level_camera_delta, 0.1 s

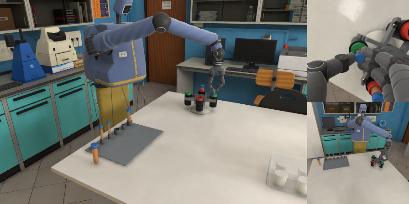R 441 585 1658, -3 100 -2, -100 -3 -8, 5, tips 0 -15 175, 15 15 177, -15 10 176. Base. Camera 1666, -1 38 93, 100 2 0

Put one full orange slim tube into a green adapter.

R500502500500500500495t500519491i500480491m500487494 B500500500
